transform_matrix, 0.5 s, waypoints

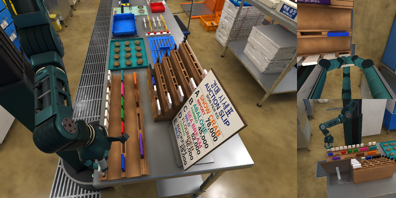R 59 -441 880, -8 -19 -98, -79 -58 18, 3, tips 0 -7 151, 6 3 151, -14 8 152. Base. Camera 115 -682 1411, 31 58 -75, 87 -49 -3
matrix: 0.604 -0.792 -0.084 0.059 -0.791 -0.582 -0.189 -0.441 0.101 0.181 -0.978 0.880; gripper: 0.003; thumb: 0.000 -0.007 0.151; index: 0.006 0.003 0.151; middle: -0.014 0.008 0.152
base: 0.000 0.000 0.000

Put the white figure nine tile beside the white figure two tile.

matrix: 0.604 -0.793 -0.076 0.123 -0.794 -0.591 -0.146 -0.398 0.070 0.149 -0.986 0.930; gripper: 0.011; thumb: 0.000 0.009 0.141; index: -0.016 -0.010 0.135; middle: 0.012 -0.006 0.135
